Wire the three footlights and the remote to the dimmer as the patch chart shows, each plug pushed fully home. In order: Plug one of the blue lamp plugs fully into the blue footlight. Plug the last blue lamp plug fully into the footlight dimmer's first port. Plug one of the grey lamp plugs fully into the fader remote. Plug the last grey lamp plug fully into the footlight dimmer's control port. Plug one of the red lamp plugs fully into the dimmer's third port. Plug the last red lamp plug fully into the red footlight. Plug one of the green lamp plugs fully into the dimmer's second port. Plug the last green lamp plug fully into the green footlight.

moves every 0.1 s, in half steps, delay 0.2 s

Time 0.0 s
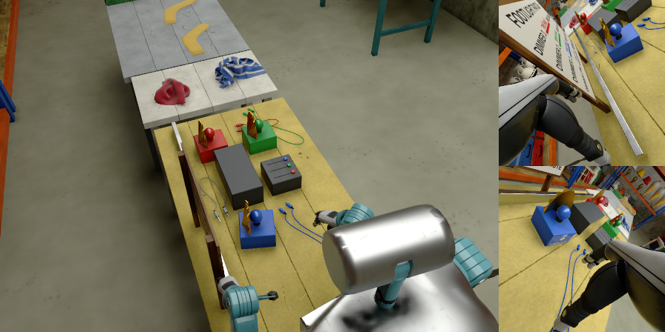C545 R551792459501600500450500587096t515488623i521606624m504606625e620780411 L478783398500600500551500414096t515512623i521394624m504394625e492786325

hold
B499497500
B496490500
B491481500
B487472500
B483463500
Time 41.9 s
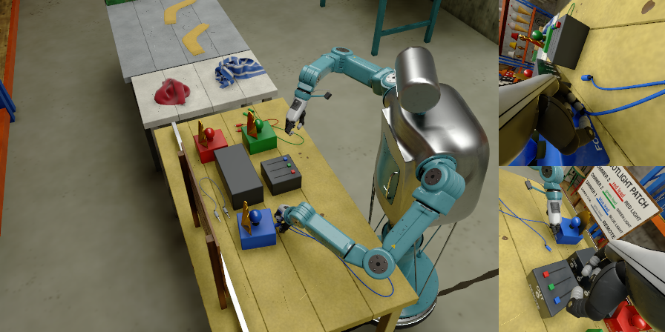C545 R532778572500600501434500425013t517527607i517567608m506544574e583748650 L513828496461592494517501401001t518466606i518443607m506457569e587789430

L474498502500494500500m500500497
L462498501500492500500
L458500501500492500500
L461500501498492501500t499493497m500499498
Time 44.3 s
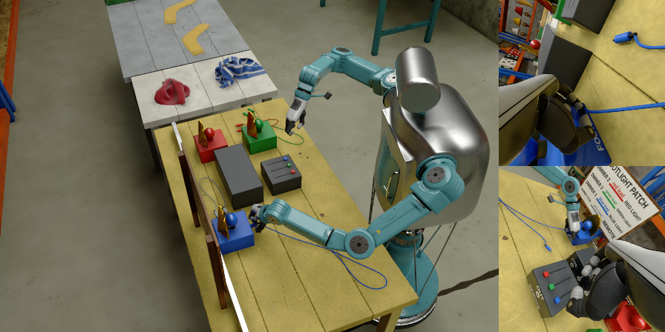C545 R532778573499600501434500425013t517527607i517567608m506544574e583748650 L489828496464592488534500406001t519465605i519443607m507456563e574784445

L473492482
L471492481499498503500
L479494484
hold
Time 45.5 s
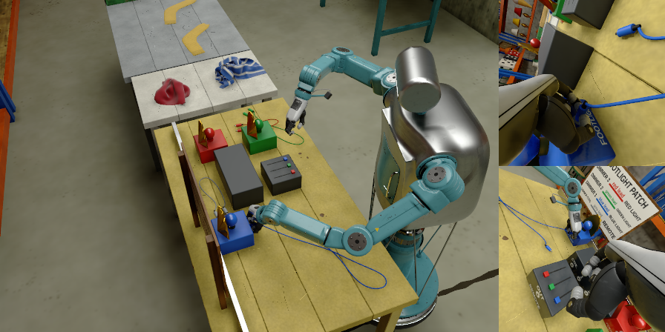C545 R532777573499600501434500425013t517527607i517567608m506544574e583748650 L487828496463592487533500406000t520464605i519443608m506456563e573782447

hold
hold
L482494486t500487493i503515490m500499500
L489496492t500494497i501508496
L496498497t500501500i500501500m500501500
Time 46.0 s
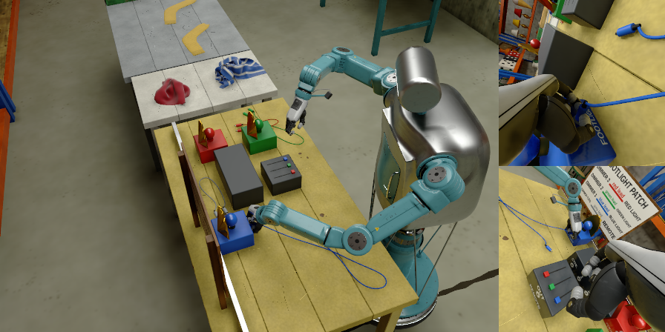C545 R532777573499600501434500425013t517527607i517567608m506544574e583748650 L487828496463592488532500405000t520464605i519443608m506456563e572782447

L501498502i501499500m500501500
L509500505t499501500i500498500
L519500506t500502500i500498499
L525500510t500504500i500497499
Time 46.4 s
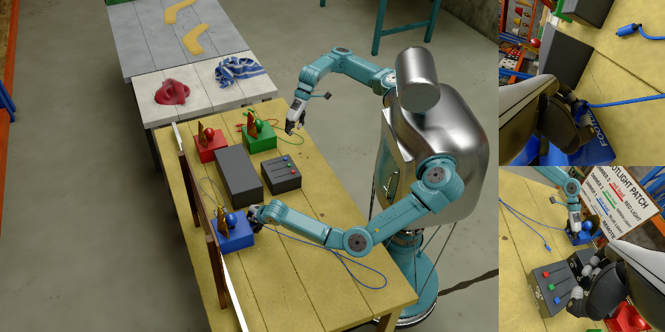C545 R532778572500600501434500425013t517527607i517567608m506544574e583748650 L487828496462592487534500406002t520465605i519441609m506456563e573783447

L524500508t499507502i499494499m500500505
L513500505t498506501m500501506
Lt498502501i499498500m500500506
Lt499499500m500500506
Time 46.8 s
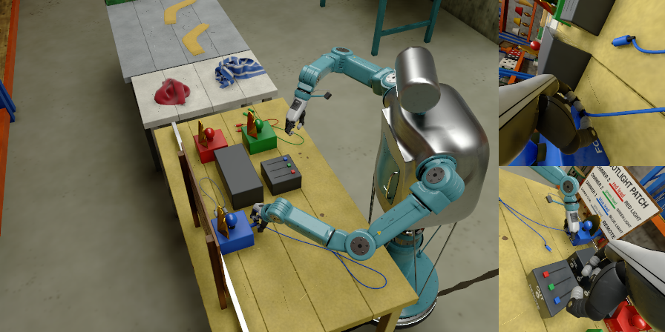C545 R532778572500600501434500425013t517527607i517567608m506544574e583748650 L491828497463592487534500406006t520468605i519439608m506456563e575785444

Lt499498500m500500506
Lt499497500i500503500m500500505
Lt500495500i501505500
Lt500496500i501505500
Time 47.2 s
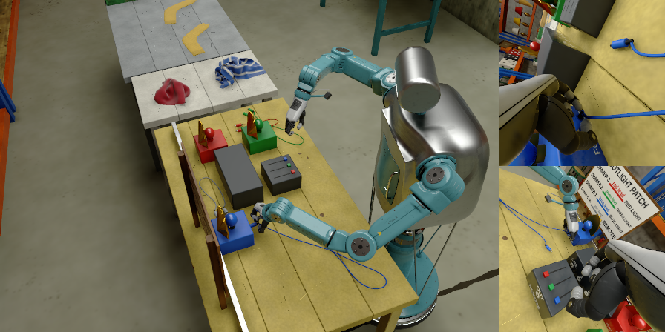C545 R532778572500600501434500425013t517527607i517567608m506544574e583748650 L492828498463592487534500406010t518471607i518435608m506457572e576785444

Lt500497500i501505500
Lt500498500i500505500
Lt500498500i500505500
Lt500498500i500505500
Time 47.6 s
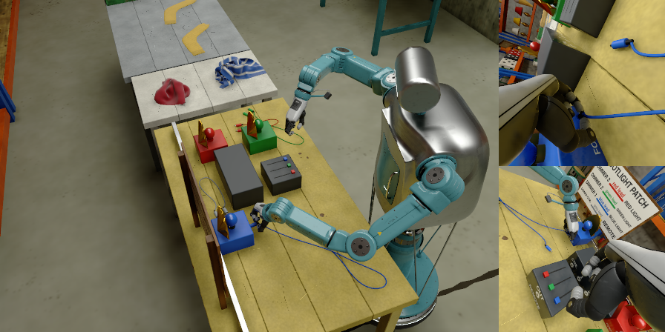C545 R532778572500600501434500425013t517527607i517567608m506544574e583748650 L492828498463592487534500406004t518467607i518440608m506457574e576785444

Lt500497500i500501500
Lt500496499i500500499
L500500500t500500499i500502499
Lt500497497i501506497m500500499
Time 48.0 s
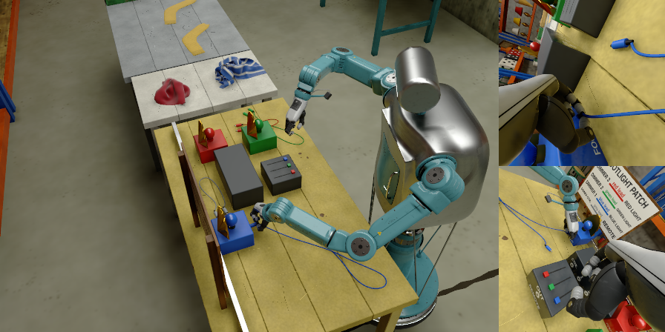C545 R532778572500600501434500425013t517527607i517567608m506544574e583748650 L492828498463592487534500406000t518466607i518444609m506457574e576785444

Lt501494496i502510495m500500497
Lt501490495i502511494
Li502510494m500500497
Li502510494m500500497
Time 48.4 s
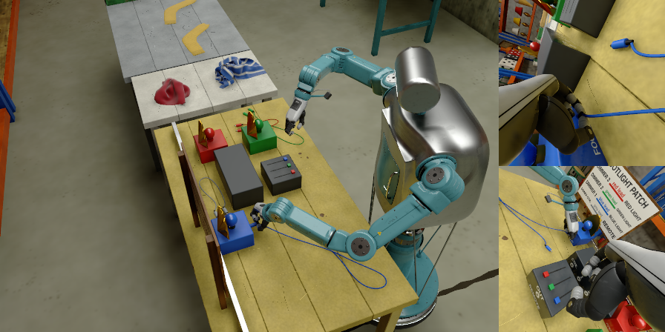C545 R532778572500600501434500425013t517527607i517567608m506544574e583748650 L492828498463592487534500406000t517465606i519445608m506457574e576785444

Lm500500497
Lm500500497
Lt501489495i501511493m500500497
L497498499t501491496i500509495m500500497
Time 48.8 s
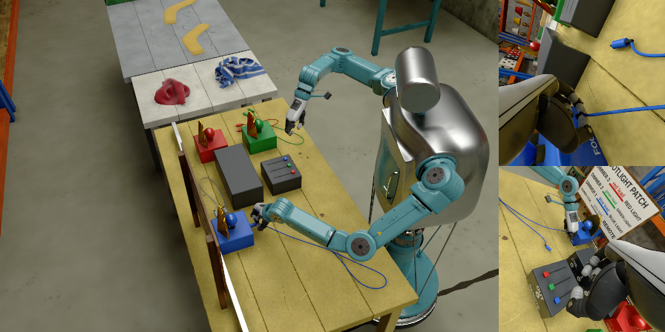C545 R532778572500600501434500425013t517527607i517567608m506544574e583748650 L492828498463592487534500406000t518463605i521447608m506457569e576785444

L494496496t501495498i500506497m500500497
L492496493t501494497i501507496m500500497
L488496490t501492496i501509495m500499498
L486496489t501491495i501510494m500499498
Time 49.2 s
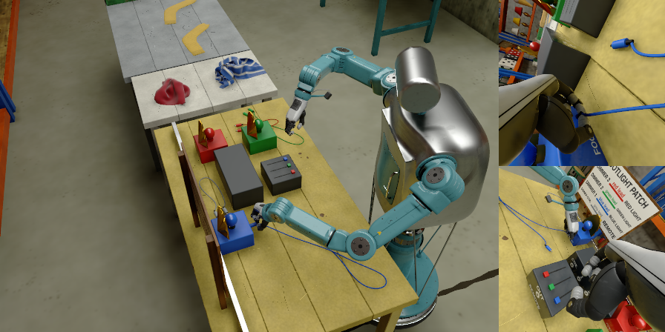C545 R532778572500600501434500425013t517527607i517567608m506544574e583748650 L492828498463592487534500406000t518463605i520447608m506457566e575785444

L483496488t501490495i501511493
L480496485t500489495i501512493m500499499
L476494483t501487494i502513492
L472494480
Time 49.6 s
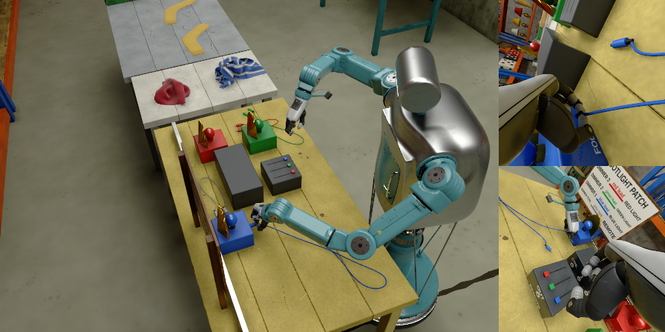C545 R532777573499600501434500425013t517527607i517567608m506544574e583748650 L491828498464592487533500406000t519463604i520447607m506456563e575785445

L470492479
L473492482
hold
hold
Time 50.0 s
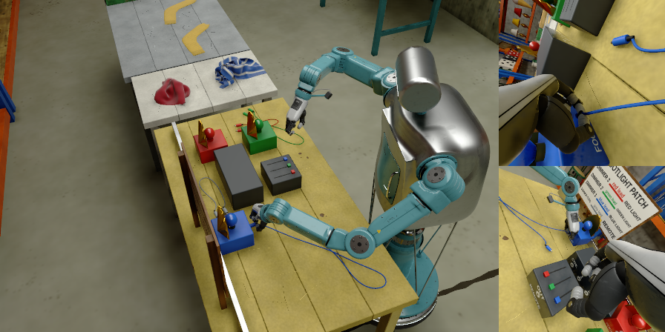C545 R532777573499600501434500425013t517527607i517567608m506544574e583748650 L490828497464592487533500405000t519462604i520447607m506455563e574784445

L485492487
L492494493
L501496497500500500500
L509498500500502500500t501488494
L520498499500506500500
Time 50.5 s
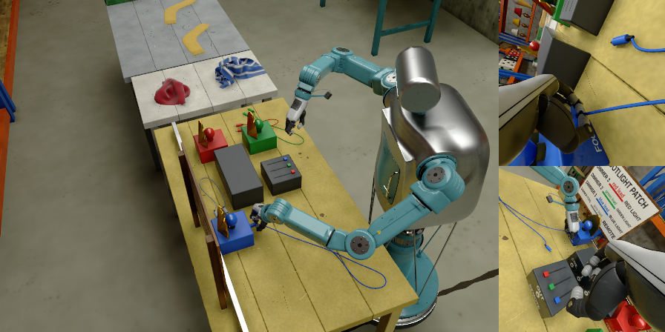C545 R532777573499600501434500425013t517527607i517567608m506544574e583748650 L490828497463592487533500406000t519462605i520447607m506455563e575785445

L531498496502512499500
L539500494501516497500t502487493i503514491
L540498491500516500500
L540498491500514500500
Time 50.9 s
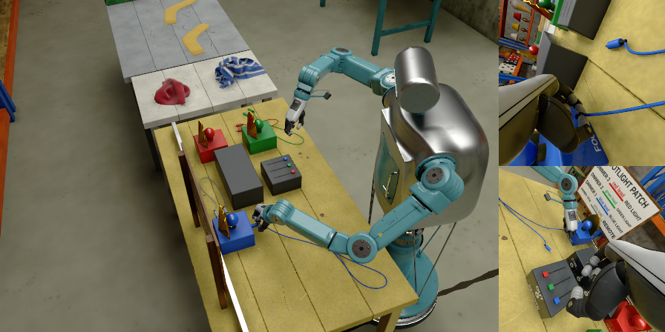C545 R531778572500600501434500425013t517527607i517567608m506544574e583748650 L494828496462592489529500404000t518462605i519447608m506455563e577785442

L542500491501514497500i503514491
L543500492501514497500
L545500491500514500500
L545500491500514500500
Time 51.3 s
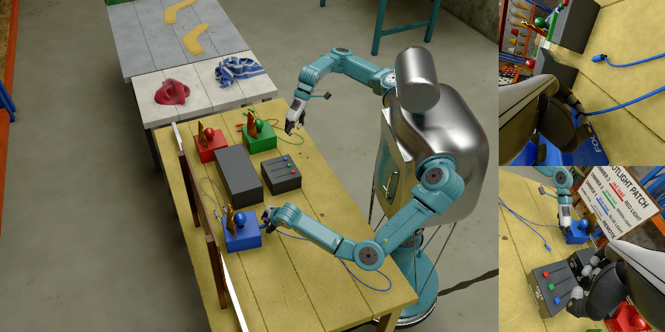C545 R532778572500600501434500425013t517527607i517567608m506544574e583748650 L501828494461592493518500402000t518462605i519447608m506455563e581787436

L545500491502512499500
L542500491502512499500
L540500491499510498500
L527500496
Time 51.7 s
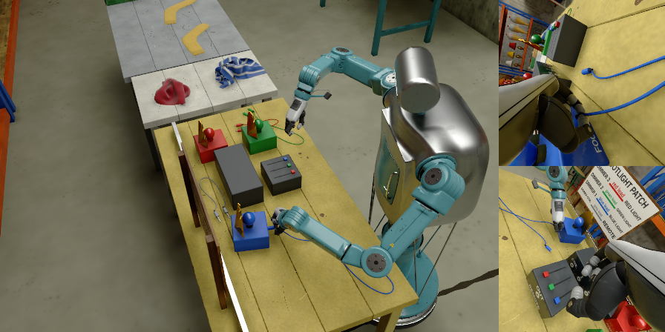C545 R532778572500600501434500425013t517527607i517567608m506544574e583748650 L510828493461592497509500400000t518462605i519447608m506455563e586788430

hold
hold
hold
L503498501t501492496i502508494m500501503
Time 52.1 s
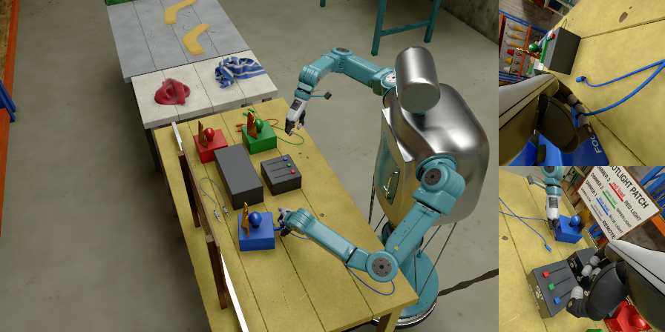C545 R532778572500600501434500425013t517527607i517567608m506544574e583748650 L515828491461592498504500400000t518462605i519447608m506455563e588788427

Lt500502499i500497498m500502507
L502496499t500507502i499489500m500501507
L503480501t500508500i497488500m500500506
L502460499t500509501i497490501m500500506e492482488
L503444501t500506500i498496500e487476486
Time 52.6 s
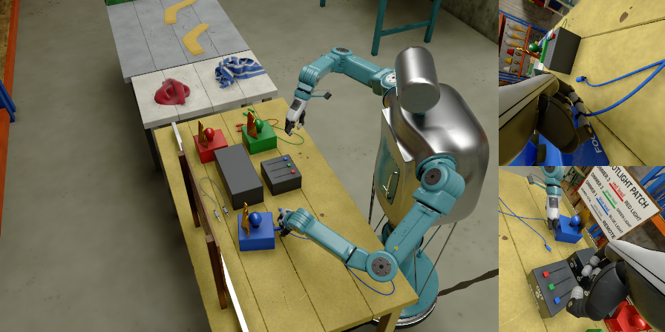C545 R532778572500600501434500425013t517527607i517567608m506544574e583748650 L515828491461592498504500400000t517464605i520444607m506457568e588788427

L501434502t500502501
L501422502i500501500
L502418499t500499500
L501432497
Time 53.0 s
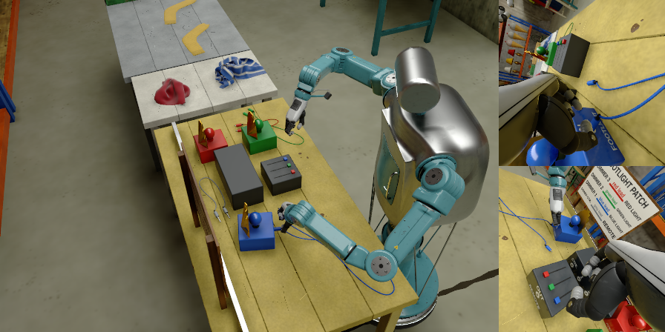C545 R532778572500600501434500425013t517527607i517567608m506544574e583748650 L515819492461592498504500400012t518472606i517434608m507457574e586783425

L499450498
L498474501
hold
hold
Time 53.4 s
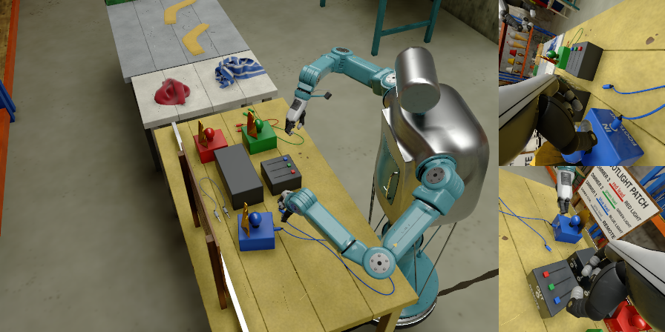C545 R532778572500600501434500425013t517527607i517567608m506544574e583748650 L515802491461592498504500400011t518472606i517435608m507457574e582778424

hold
R482500495505496496500t499494500i499505500 L508492494501494497500
R463500489511492490500t499491500i499511500 L515484486501486493500
R447500483517486485500t498487506i498515507 L521478479501476488500
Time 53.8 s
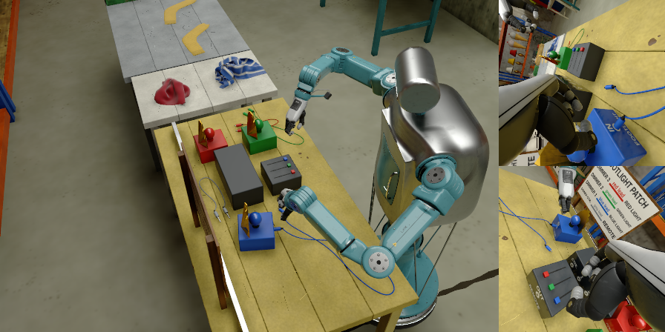C545 R531778572500600501434501425013t517527607i517567608m506544574e583748650 L515801491461592498505500400011t518472606i517435608m507457574e582777424

R438498482523482484500t498485513i499517515 L526474476503472488500
R430498481525480483500t499482516i499515516 L528472475504470485500
R429500481526480485500t501479512i500517510 L529472473504470485500
R429506481527482487500t503480504i500515502 L527470473504468485500
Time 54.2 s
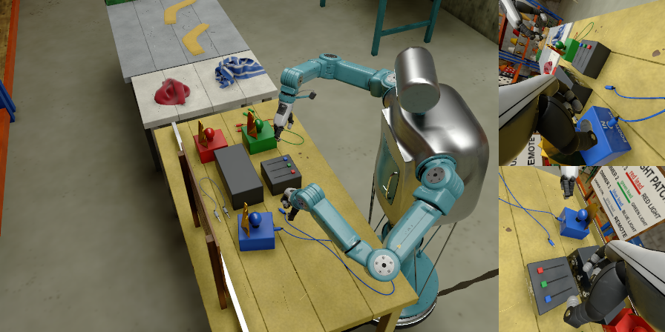C545 R520777570510598515444519419038t515512616i515586619m506544574e570748639 L521796487470595493522500403011t518472606i517435608m507457574e584775421

R433516481525482488500t501486500i501511499 L528470475506468486500
R449548487518486491500t499492498i501506498e468496431 L528470475506470486500
R468582493512492497500t498497499i500503499e486520462 L530470474506470486500
R485600501e498540487 L530468474507470488500
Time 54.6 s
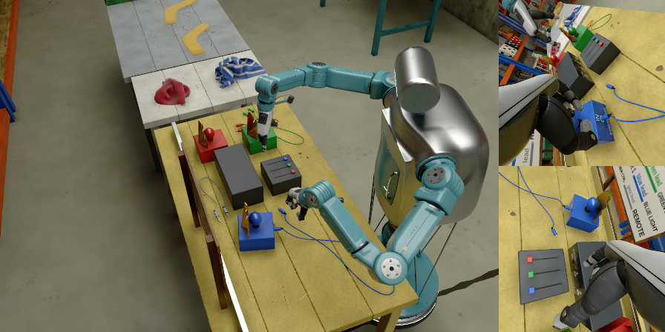C545 R505780566518592534459539418069t517490624i515603624m506544574e556744619 L527789481482598492545500411011t518472606i517435608m507457574e587773416

R496602502503498501500e504548500 L530470474509470487500
R503592501e507542505 L528470475509470487500
R504580500 L528470475510472488500
R503562501 L522474481509476491500
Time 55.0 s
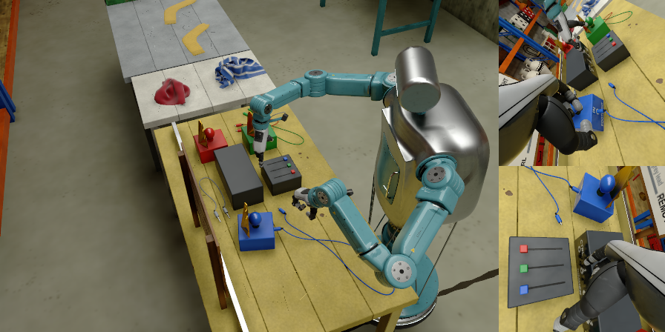C545 R503798566518590539462543418071t515488623i515605624m506544574e554751614 L533783476492600494562500421011t518472606i517435608m507457574e591769411

R503546501 L517484485505482493500
R509526505 L507492492
R517510507
R522502509 L500500500500500500500
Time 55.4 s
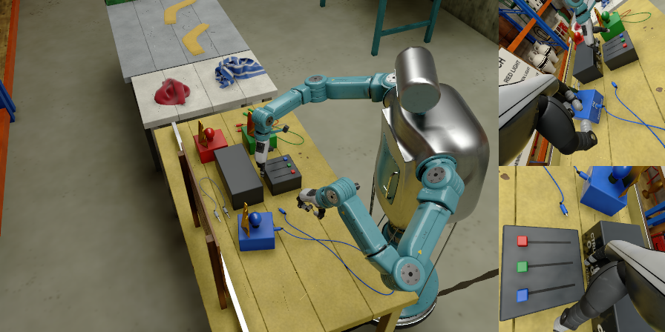C545 R504813566518590539462543418071t515488623i515605624m506544574e556757614 L538778472500600500575500434011t518472606i517435608m507457574e594767407

R525502510
R529502510 L500500500
R534502510i503495502
R535504512i505493504
